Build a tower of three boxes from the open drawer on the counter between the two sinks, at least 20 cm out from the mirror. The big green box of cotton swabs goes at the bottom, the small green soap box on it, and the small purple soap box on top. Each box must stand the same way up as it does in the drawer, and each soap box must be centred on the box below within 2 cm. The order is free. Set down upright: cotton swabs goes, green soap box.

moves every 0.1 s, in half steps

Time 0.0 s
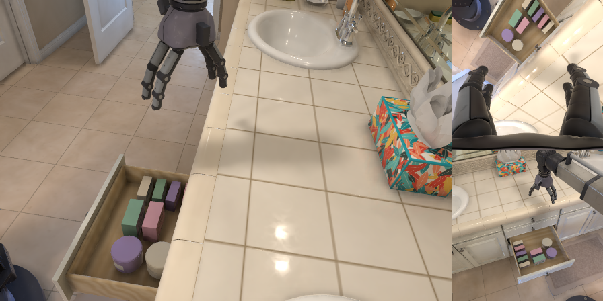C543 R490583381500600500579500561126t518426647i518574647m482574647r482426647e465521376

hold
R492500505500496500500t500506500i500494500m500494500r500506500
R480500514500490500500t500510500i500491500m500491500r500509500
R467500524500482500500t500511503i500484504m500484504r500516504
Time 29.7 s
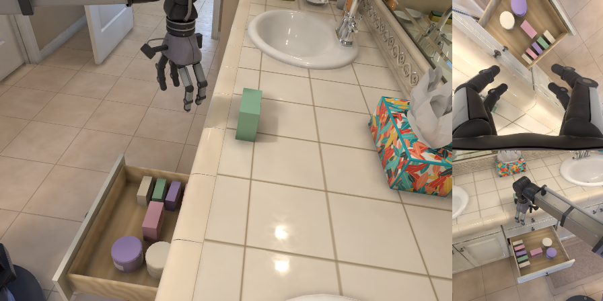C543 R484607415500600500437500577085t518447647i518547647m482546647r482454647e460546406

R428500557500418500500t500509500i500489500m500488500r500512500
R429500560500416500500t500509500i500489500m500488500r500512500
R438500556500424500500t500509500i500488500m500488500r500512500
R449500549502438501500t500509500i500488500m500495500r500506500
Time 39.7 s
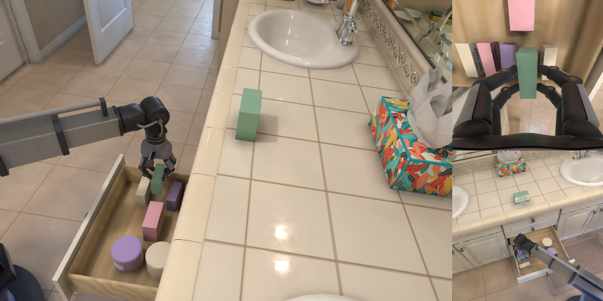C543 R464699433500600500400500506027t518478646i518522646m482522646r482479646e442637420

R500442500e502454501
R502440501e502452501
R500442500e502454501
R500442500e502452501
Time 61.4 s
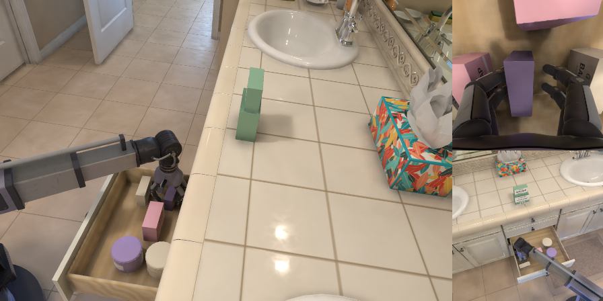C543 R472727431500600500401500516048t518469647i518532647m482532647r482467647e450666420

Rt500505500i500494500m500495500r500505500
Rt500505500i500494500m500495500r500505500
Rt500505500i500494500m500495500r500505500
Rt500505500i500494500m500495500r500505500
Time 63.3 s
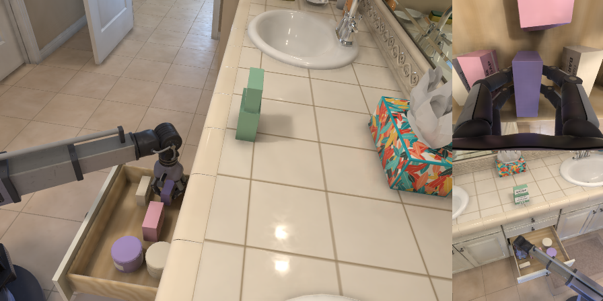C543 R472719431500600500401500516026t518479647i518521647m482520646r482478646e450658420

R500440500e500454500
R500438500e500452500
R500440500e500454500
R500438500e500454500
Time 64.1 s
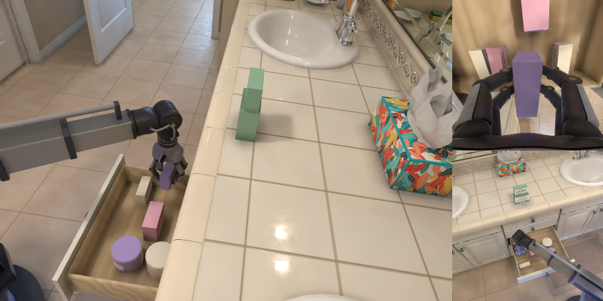C543 R472699431500600500401500516026t518479647i518521647m482520646r482478646e450638420

R500440500e500454500
R500440500e500454500
R500440500e500454500
R500440500e500454500
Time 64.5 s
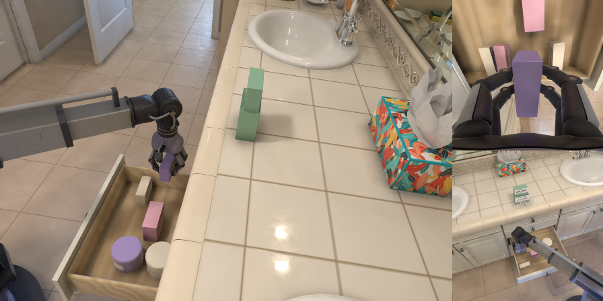C543 R472689431500600500401500516026t518479647i518521647m482520646r482478646e450628420

R500440500e500452500
R500446500e500454500
R500454500e500456500
R500470500e500470500
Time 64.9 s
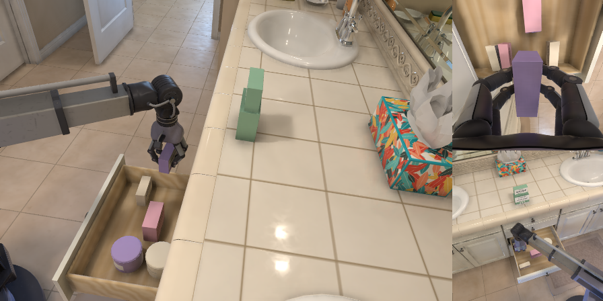C543 R472679431500600500401500516026t518479647i518521647m482520646r482478646e450618420

R500488500
hold
hold
hold
hold
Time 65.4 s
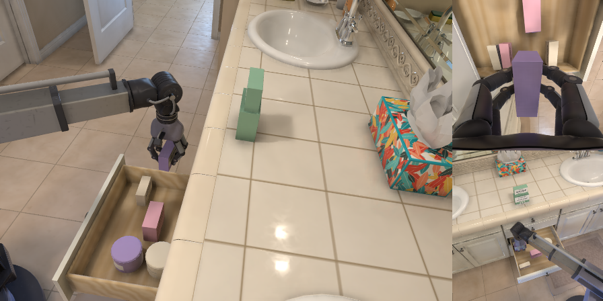C543 R473678431500600500401500516026t518479647i518521647m482520646r482478646e450616420

R500496500
R500490500
R500482500e500484500
R500476500e500476500
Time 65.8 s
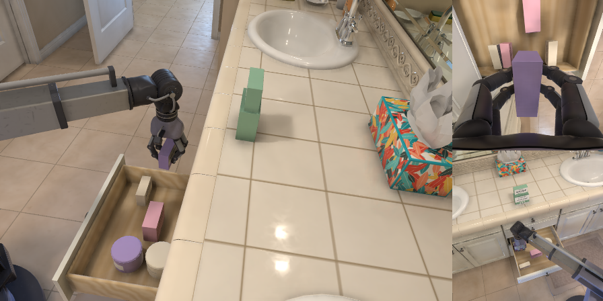C543 R473676431500600500401500516026t518479647i518521647m482520646r482478646e450615420

R500470500e500470500
R500462500e500462500
R500456500e500458500
R500450500e500454500
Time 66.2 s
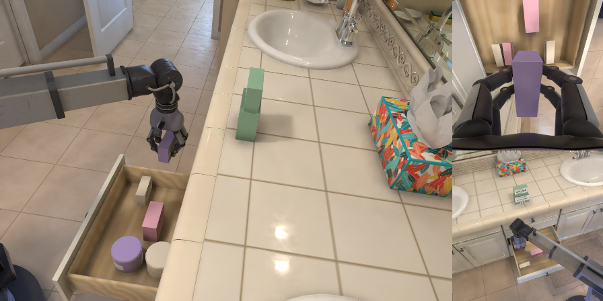C543 R473668431500600500401500516026t518479647i518521647m482520646r482478646e450607420

R500444500e500452500
R500438500e500454500
R500438500e500454500
R500438500e500452500
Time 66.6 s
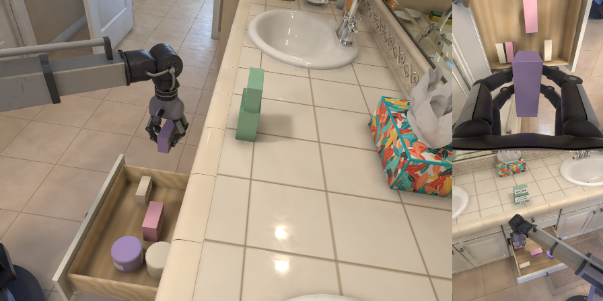C543 R473657431500600500401500516026t518479647i518521647m482520646r482478646e450597420

R500440500e498454499
R500440500e498454499
R500438500e498452499
R500440500e498454499
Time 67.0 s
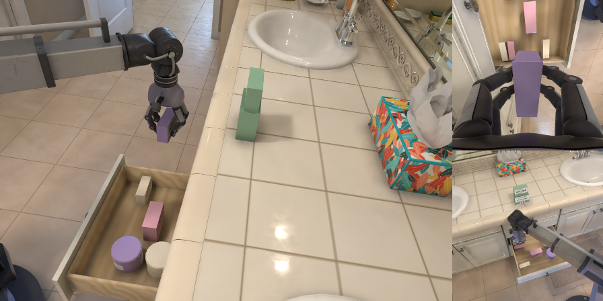C543 R473647431500600500401500516026t518479647i518521647m482520646r482478646e450587420

R500440500e498454499
R500440500e498454499
R498438499e498452499
R498438499e498452499
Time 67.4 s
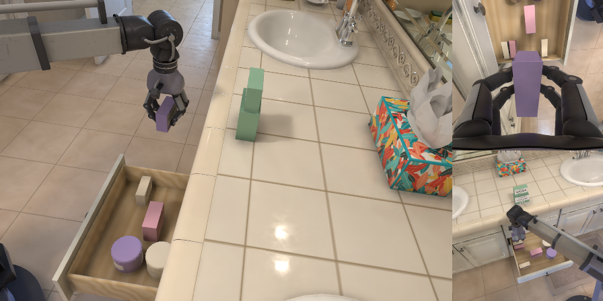C543 R472638431500600500401500516026t518479647i518521647m482520646r482478646e450577420

R500438500e500454500
R502436501e500452500
R500440500e500454500
R500440500e500454500
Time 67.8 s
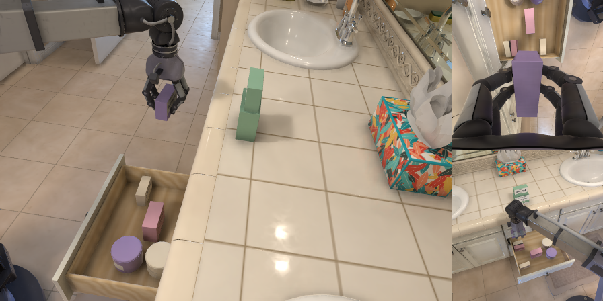C543 R472627431500600500401500516026t518479647i518521647m482520646r482478646e450567420

R500440500e500454500
R500438500e500452500
R500438500e500452500
R500438500e500452500
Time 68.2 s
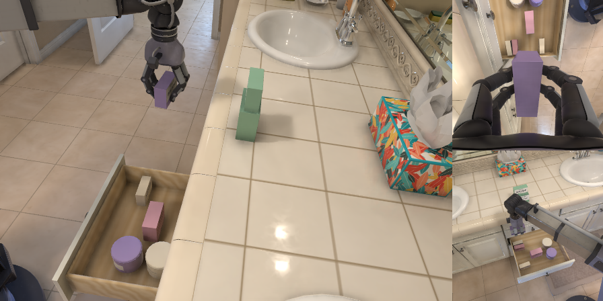C543 R473619431500600500401500516026t518479647i518521647m482520646r482478646e450557420

R500438500e500452500
R500440500e498454499
R500440500e500452500
R500440500e500454500
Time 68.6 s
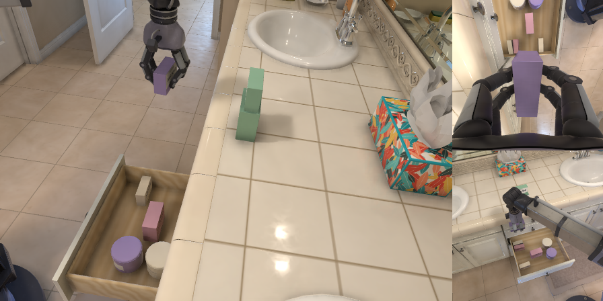C543 R473609431500600500401500516026t518479647i518521647m482520646r482478646e450547420

R500438500e498454499
R500438500e500452500
R500440500e498454499
R500438500e498454499
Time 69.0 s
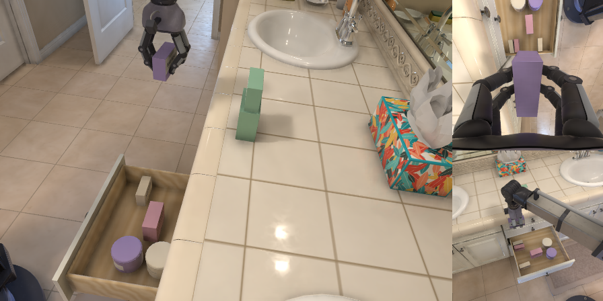C543 R473597431500600500401500516026t518479647i518521647m482520646r482478646e450537420

R500440500e498454499
R498438499e498454499
R498440499e498454499
R500442500e500452500
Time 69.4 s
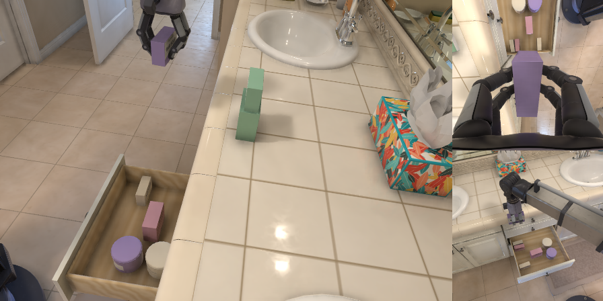C543 R472587431500600500401500516026t518479647i518521647m482520646r482478646e450527420

R500446500e500454500
R500454500e500456500
R500466500e500468500
R500478500e500478500
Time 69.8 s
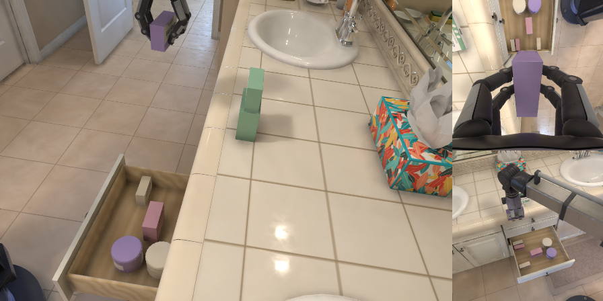C543 R472580431500600500401500516026t518479647i518521647m482520646r482478646e450518420

R500490500e500490500
R500496500
Ri500477492
hold
hold
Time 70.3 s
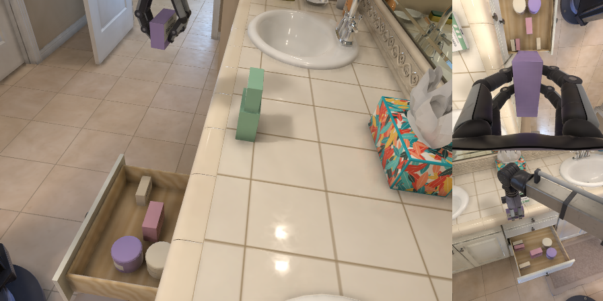C543 R472578431500600500401500516026t518479647i518521647m482520646r482478646e450517420

R521498489
R542498476500498500500
R564500464
R577500458500496500500
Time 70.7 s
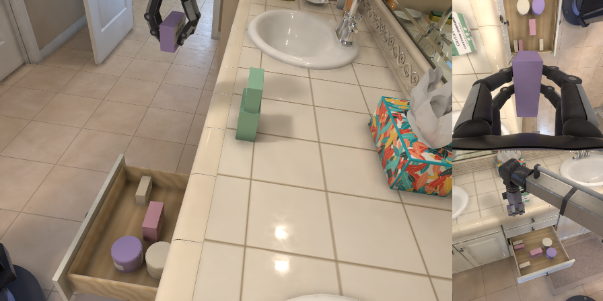C543 R478578428500600500401500516026t518479647i518521647m482520646r482478646e457517416

R588500450
R595500447500496500500
R600500443500496500500
R599500445498496499500
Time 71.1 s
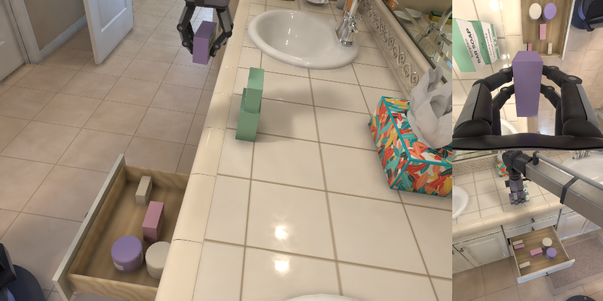C543 R496578418499600500401499513026t518479647i518521647m482520646r482478646e476517408

R599500445498496499500
R595500447501496498500
R582500454501496498500
R565500462
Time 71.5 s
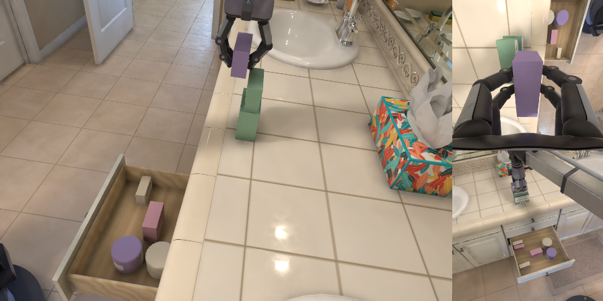C543 R516578407500600501401500510026t518479647i518521647m482520646r482478646e494517399

R546500474
R528500484
R515500490
hold
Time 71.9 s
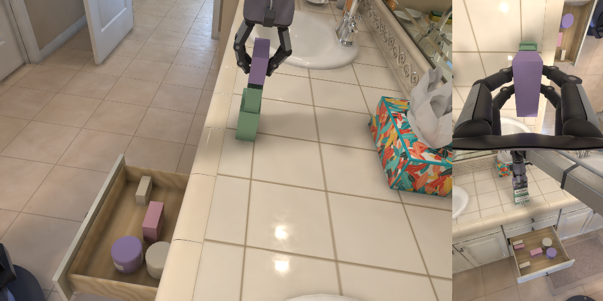C543 R525578402500600500400500510026t518479647i518521647m482520646r482478646e501517395

hold
hold
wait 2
R500508500e502508501
R500516500e502518501
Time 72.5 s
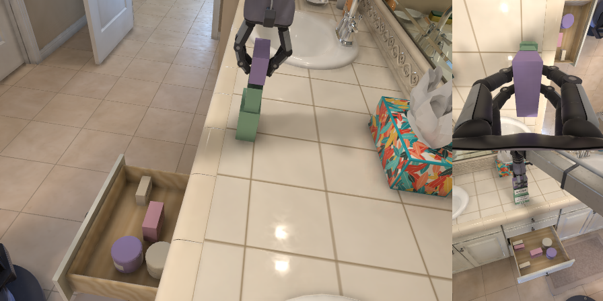C543 R525578402500600500400500510026t518479647i518521647m482520646r482478646e501517395

R500520500e502520501
hold
hold
hold
